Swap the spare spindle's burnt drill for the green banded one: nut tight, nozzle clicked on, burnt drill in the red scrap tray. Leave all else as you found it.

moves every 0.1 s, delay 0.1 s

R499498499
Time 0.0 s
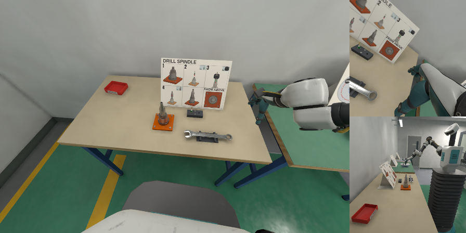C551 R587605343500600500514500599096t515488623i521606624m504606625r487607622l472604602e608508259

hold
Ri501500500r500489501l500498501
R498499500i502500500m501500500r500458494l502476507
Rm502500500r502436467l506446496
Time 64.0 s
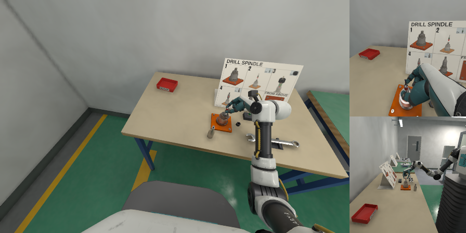C551 R570624366442579519530500595012t515528624i515565626m506543574r490540566l478539559e572622263

Ri501494500
Rt500504500i501494500
Rt500503500i501494500
Rt499503500i500494500
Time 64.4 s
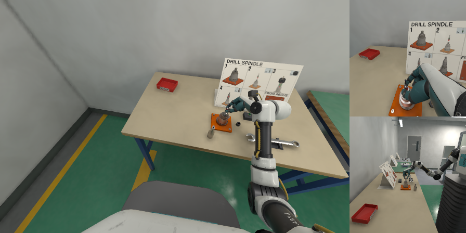C551 R570624366442579519530500595003t515533624i516559626m506543574r490540566l478539559e572622263

Rt500501500i500497499
Rt500505498i501493497m500500499r500500499l501500499
Rt501508497i502491496m500500497r500500497l501500497
Rt501509497
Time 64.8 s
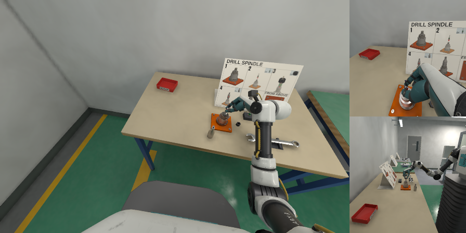C551 R570624366442579519530500595002t515533625i516556626m506543574r490540566l479539559e572622263

Rt501510497i501491497m500500497r500500497
Rm500500497r500500497l501500497
Rm500500497
Ri502490497m500500497r500500497
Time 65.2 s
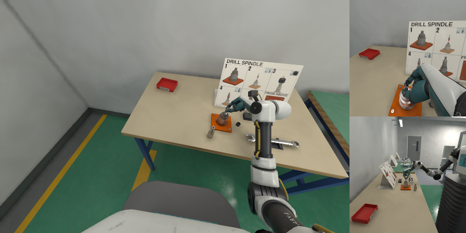C551 R570624366442579519530500595000t515534624i516555625m506544570r490540562l479539556e572622263

Rm500500497r500500497l500500498
R499497499t501510497m500500497
R499492499i501490496m500500497r500501497l500501498
R499484499t501511497i501489496m500500497
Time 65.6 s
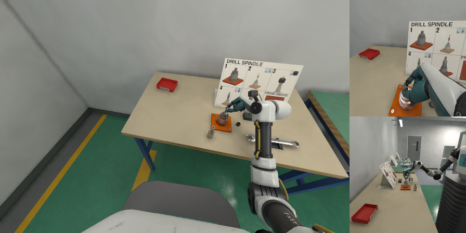C551 R570624365442579519530500595000t515534624i517555626m506544566r490540559l479539553e572622263

R499477499t502511497l500501499
R500473500
R503471504501500496500m500501499r499501499l500501499
R507472510501500492500t502511497
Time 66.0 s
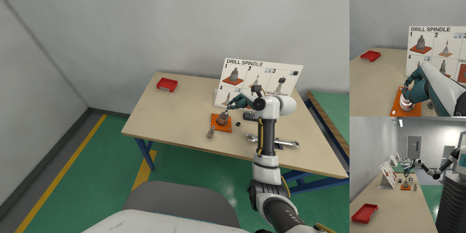C551 R570617365442579519531500595000t515534624i516555626m507544564r491541557l479540552e573620265

R511483517501501487500i502488496r499501499l500501499
R515496521502502483500r500502499
R516504523502502481500
R516505523503501481500
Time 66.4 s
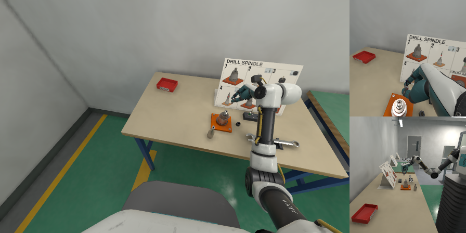C551 R575611372455587521531493595001t515534624i516555626m507545563r490542556l478541551e570616275

R516504521503501482500
R514504518502501484500
R509503513501501488500
R506501508501501492500
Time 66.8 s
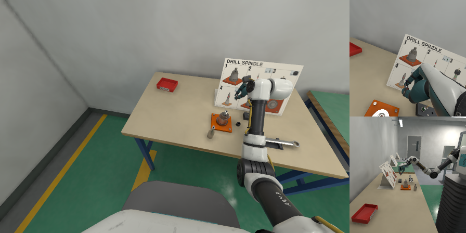C551 R583614380476594524529484594001t515534624i516555626m507545563r490543556l478541551e565614281

R502500504
R500499501501501498500
hold
R499498499
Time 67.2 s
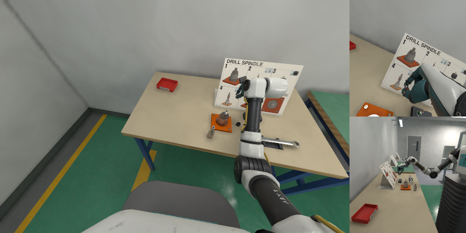C551 R585615383483595525529481594001t515534624i516555626m507545563r490543556l478541551e563613282

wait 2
B500500501
B504503508
B511509521
B518516537
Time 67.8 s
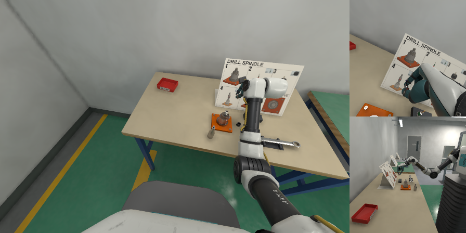C550 R585615383484595525529480593001t515534624i516555626m507545563r490543556l478541551e562613283

B524522550
B529527561
B532530567
B533531571
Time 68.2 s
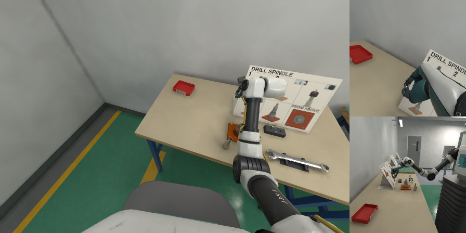C550 R584615383484595525529480594001t515534624i516555626m507545563r490543556l478541551e561613283

B533531571
B532530568
B527525558
B523521549
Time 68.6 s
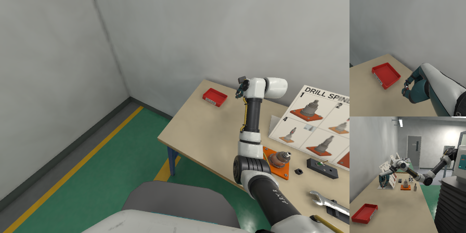C551 R585615382484595525529481594001t515534624i516555626m507545563r490543556l478541551e562613282

B517515536
B509508520
hold
hold
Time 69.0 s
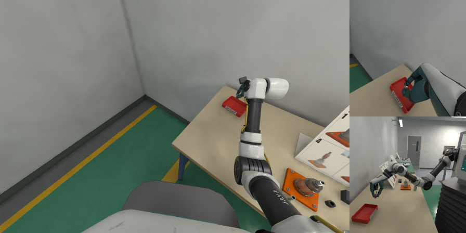C551 R585615382484596525529481594001t515534624i516555626m507545563r490543556l478541551e564613280

hold
hold
hold
hold
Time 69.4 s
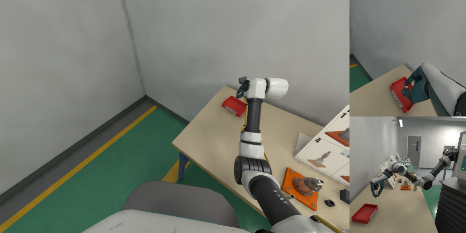C550 R585615383484595525529480594001t515534624i516555626m507545563r490543556l478541551e562613283

hold
hold
hold
hold
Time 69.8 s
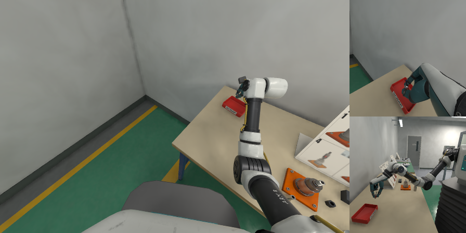C551 R585615383484595525529480594001t515534624i516555626m507545563r490543556l478541551e563613282

hold
R501502502500500497500
R505507506501501494500
R510514510501501490500
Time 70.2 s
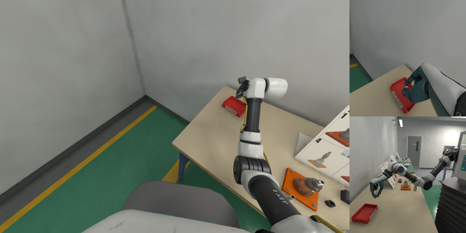C551 R585615383485596525529480594001t515534624i516555626m507545563r490543556l478541551e562613283

R514520514502501486500
R518525518502502483500
R520528520503502481500
R521530521503503480500
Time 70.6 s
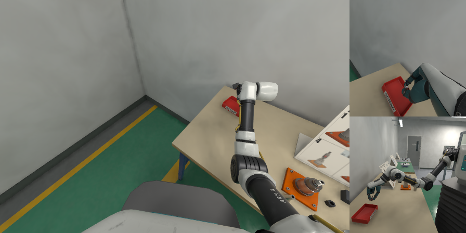C551 R591623389501596527527474593001t515534624i516555626m507545563r490543556l478541551e560613284

R519532520503502481500
R514533515502502485500
R509531510502501490500
R505528504501501494500
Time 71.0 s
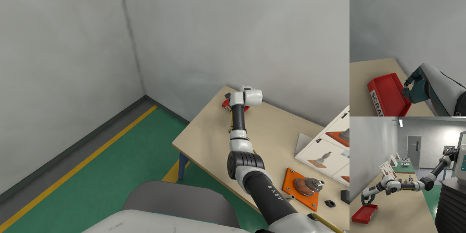C551 R600636397525592529522465591001t516534624i516555626m507545563r490543556l478541551e557611286

R502524501501500497500
R499519499
R498515499
R498508499
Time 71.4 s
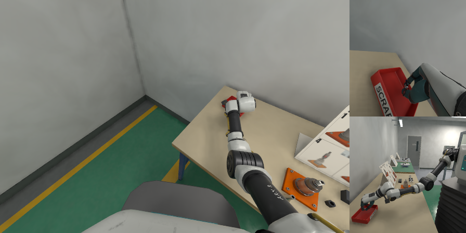C551 R602646398530591530521463591001t516534624i516555626m507545563r490543556l478541551e557611287

hold
R499498499
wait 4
R500498499
hold
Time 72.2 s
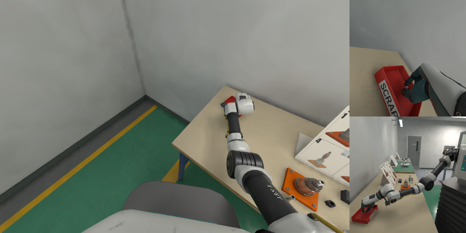C551 R602649398530591530521463591001t516534624i516555626m507545563r490543556l478541551e557611287

R500497499
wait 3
Rt500506498i501494498
Rt499500500i500499500
Rt500498500i500502500
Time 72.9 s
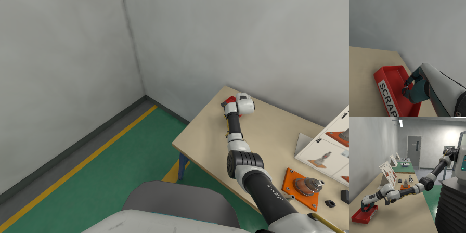C551 R602649398530591530521463591001t515534624i516555626m507545563r490543556l478541551e557611287

Rt500496500i499504500
Rt501492500i499511499m500500502r500499502l500499501
Rt500492500i499511499m500500504r500496503l500498505
Rt500496500i499507499m500499504r500499505l500499504
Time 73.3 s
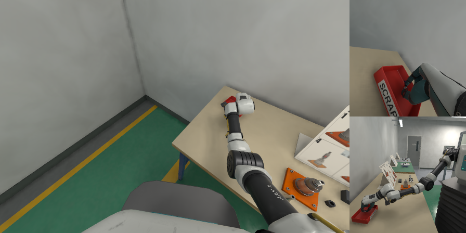C551 R602649398530591530521463591007t515530624i516559626m507545563r490543556l478541551e557611287

Rt500501500i500502500m500499507r500499504l501498504
Rt500503500m500500504r500501505l501499504
Rm500501504r500499505l501499504
Ri500499500m500500502r500499504l500501503
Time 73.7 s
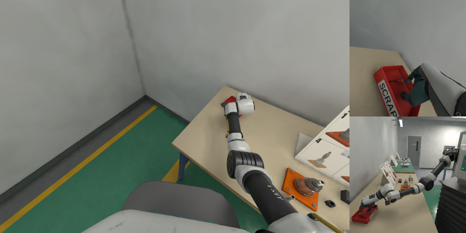C551 R602649398530591530521463591013t515527624i515567625m507544570r490541561l479539556e557611287

Rm500500502r500500502l500500502
Rm499500502r500500501l500500501
hold
Rm500500502
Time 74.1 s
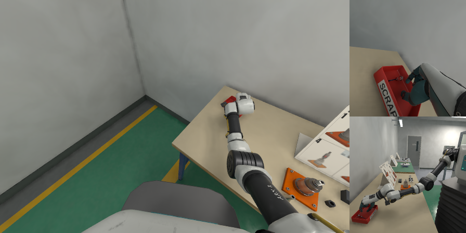C551 R602649398530591530521463591012t515528624i515566625m507544572r490540565l478539559e557611287

hold
Rt500497500i500503500
R499493499t500493500i500506500
R499485499t500494500
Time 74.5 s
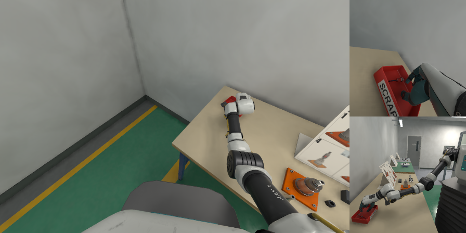C551 R602649398530591530521463591013t515527624i515566625m507544574r490540566l478539560e557611287

R498473498
R498462496500500501500
R497455488499500503500
R496452477499500506500
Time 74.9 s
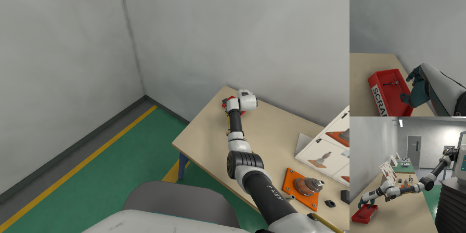C551 R602640398529591530521463591021t515522624i515572625m507544574r490540566l478539560e557611286

R493455467499499509500
R492457461499499511500
R491462462498499511500
R493466465498499510500
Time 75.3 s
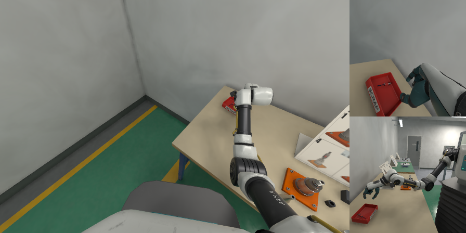C551 R600623387519594530524466591021t515522624i515572625m507544574r490540566l478539560e560615280

R494473473498499508500
R496481481499499506500
R497489489
hold
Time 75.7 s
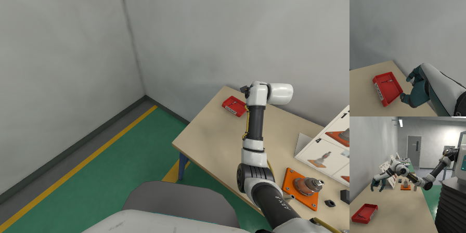C551 R597613376509595528526470592021t515522624i515572625m507544574r490540566l478539560e566617277

hold
hold
B499499498
B495496490
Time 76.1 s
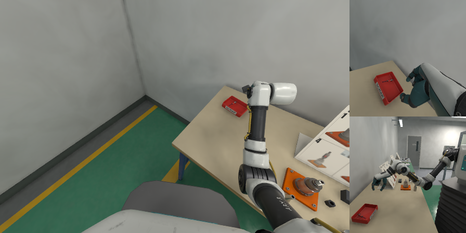C551 R597612375507596528526471592021t515522624i515572625m507544574r490540566l478539560e566617276

B489491477
B481485463
B474480451
B469477442
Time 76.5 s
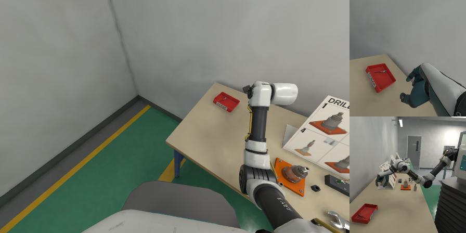C551 R598612373508596528526471592021t515522624i515572625m507544574r490540566l478539560e566617276

B466475435
B464474431
B465474431
B466475434
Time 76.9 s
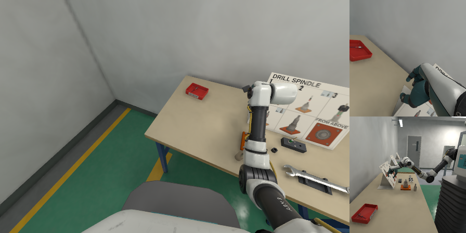C551 R597612374507596528526471592021t515522624i515572625m507544574r490540566l478539560e563617280

B469477441
B474480450
B481485462
R497499502 B488490475
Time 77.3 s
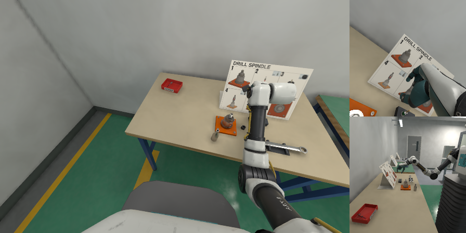C550 R596612375507596528526471592021t515522624i515572625m507544574r490540566l478539560e564617280

hold
R498500503499500500500
R498500503
hold
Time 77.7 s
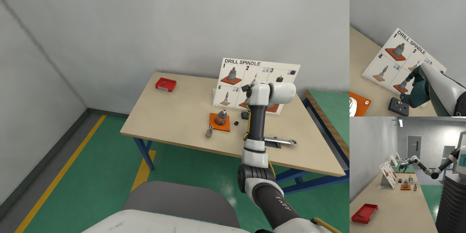C551 R596612375507596528526471592021t515522624i515572625m507544574r490540566l478539560e566617277

hold
hold
hold
hold
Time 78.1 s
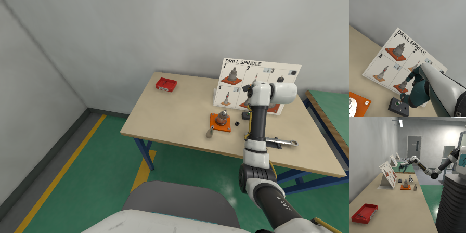C551 R597612374507596528526471592021t515522624i515572625m507544574r490540566l478539560e566617276

hold
hold
hold
R502501499500500502500
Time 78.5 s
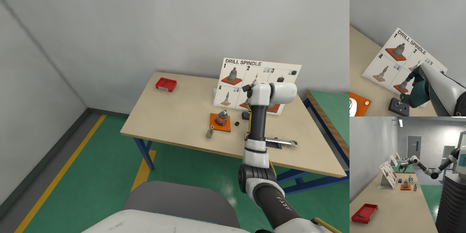C551 R597612375507596528526472592021t515522624i515572625m507544574r490540566l478539560e566616276

R507505499499499506500
R513511498499499510500
R517514498499499514500
R521518498498499517500
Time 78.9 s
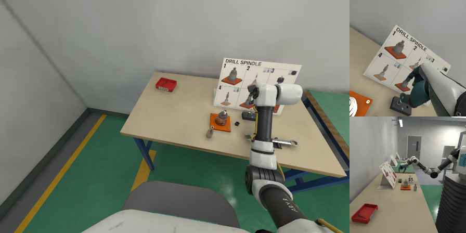C551 R600615374498596526528475593021t515522624i515572625m507544574r490540566l478539560e571616275

R523519498498498519500
R524521498498498519500
R524521498498498519500
R525521498498498520500
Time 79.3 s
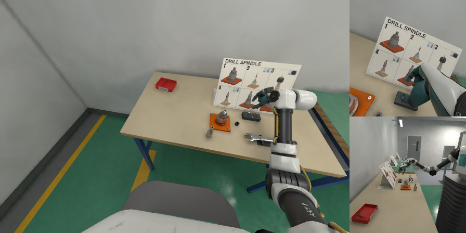C551 R608624374473594523531486594021t515522624i515572625m507544574r490540566l478539560e584611271

R525521498499499520500
R523520498499499518500
R519517499499499515500
R513512499499499511500
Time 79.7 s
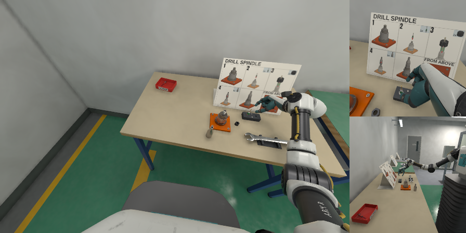C551 R617633373449584520531496595021t515522624i515572625m507544574r490540566l478539560e593604271

R508507499499499508500
R503502498
hold
hold
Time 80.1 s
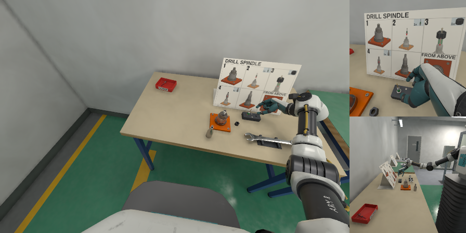C551 R620635373441579518530500595021t515522624i515572625m507544574r490540566l478539560e595597276

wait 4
R498498499
hold
hold
R498498499
hold
hold
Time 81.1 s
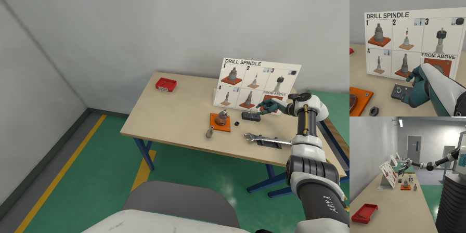C551 R620636373441579518530500595021t515522624i515572625m507544574r490540566l478539560e595598276

R494504501t500506500i500495500
R489511503
R484518506
R483520507
R484518506t500506499i500494499m500500498r500500499l500500499
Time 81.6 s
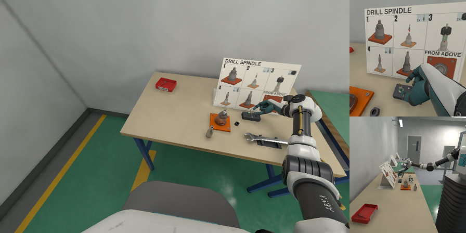C551 R617640375441579518530500595014t515527624i515568625m507544574r490540566l478539560e592599277

R487513503t500501500i500498500m500499500r500500501l501500500
R493506500t500505499i500494499m500500499r500500499l501500499
Rt500498500i500501500m500500501r500500501l500500501
R499498499
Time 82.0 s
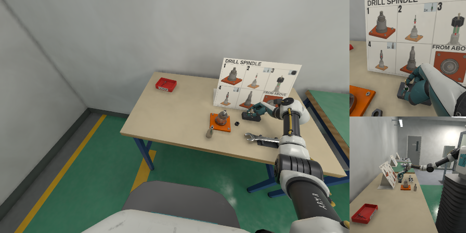C551 R612646377441579518530500595009t515530624i516564625m507543574r490540566l479539559e589601278

hold
hold
Rt500504501i500497501
hold
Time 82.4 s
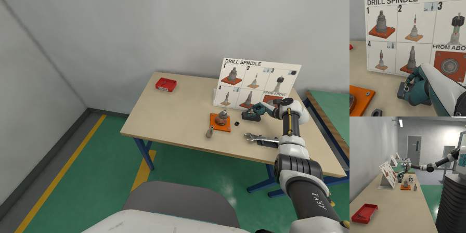C551 R612646377441579518530500595011t515529624i516565625m507544574r490540566l478539560e589601278

Rt500504500i500496500
Rt500506500i501494500
Rt500505500i501494500
Ri500495500
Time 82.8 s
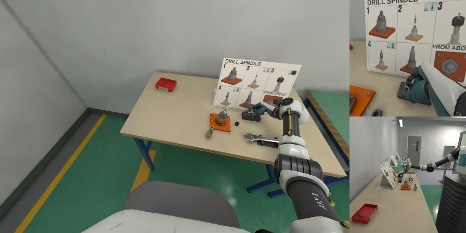C551 R612646377441579518530500595003t515534625i516560626m507544574r490540566l478539560e589601278

Rt500501499
Rt500506498i500494498r500500499l501500499
Rt501510496i502490496m500500497r500500497l501500497
Rt501513496i502488495
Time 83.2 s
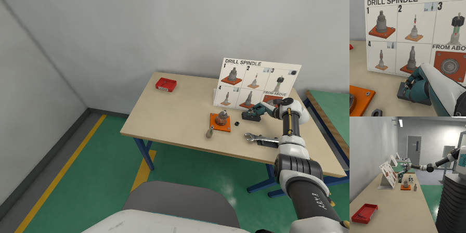C551 R612646377441579518530500595000t515535624i516557626m507544574r490540566l479539560e589601278

Ri502489496m500500497r500500497
Rm500500497r500500497l501500497
Rm500500497r500500497
Rm500500497r500500497
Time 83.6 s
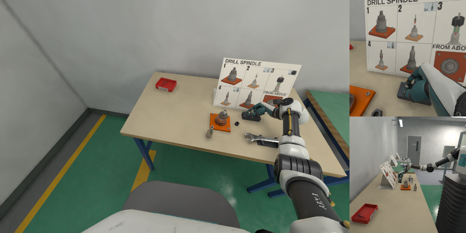C551 R612646377441579518530500595000t515536624i516557625m507544570r490540562l479539556e589601278

Rm500500497r500500497l500500498
R499497499
R499491499m500500497r500501497l500501498
R499483499
R499476499m500500497l500501499
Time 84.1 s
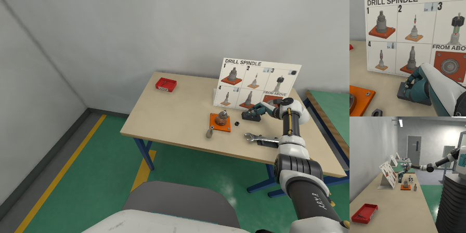C551 R612646377441579518530500595000t515536624i516557625m507544566r491540558l479539553e589601278

R498470498
R498460498m500501498r499501499l500501499
R497450498
R491445497
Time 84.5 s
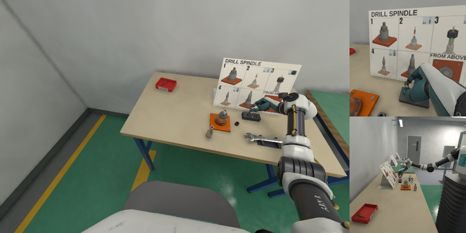C551 R612635377441579518530500595000t515536624i516557625m507544564r490541557l479540552e591601276

R481447495
R466458491r500502499l500501499
R453471488
R443484486500500501500
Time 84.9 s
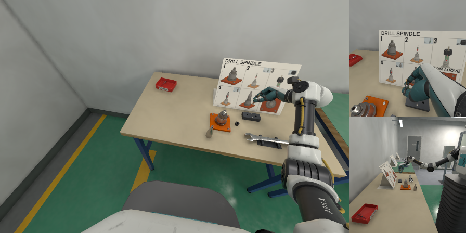C551 R606615375442579519530500595000t515536624i516557625m507545563r490542556l478541551e593602274

R440491485
R440495485
R442497486
R450505488
